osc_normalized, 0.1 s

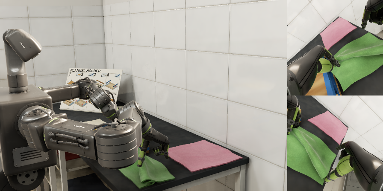R 409 -240 81, -2 7 -100, 100 7 -2, 70, tips 15 -11 123, 15 105 124, 6 43 76, -10 40 65, -22 40 57. L 404 -62 82, -3 -7 -100, -99 11 2, 0, tips 12 -55 120, 22 -43 123, 6 -71 124, -10 -43 56, -22 -42 51. Base. Camera -138 -1168 549, 47 85 -21, 87 -49 -3

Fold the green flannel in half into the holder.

[0.006, 0.000, -0.004, 0.000, 0.000, 0.000, -0.43, 0.001, 0.025, 0.003, 0.001, -0.048, 0.006, 0.000, 0.000, 0.000, 0.000, 0.000, 0.000, 0.003, -0.005, 0.010, 0.002, 0.000, -0.003, 0.000, 0.000, 0.000, 1.00, 0.000, 0.000, 0.000, 0.000, 0.000, 0.000, 0.000, 0.000, 0.000, 0.000, 0.000, 0.000, 0.000, 0.000, 0.000, 0.000, 0.000, 0.000]
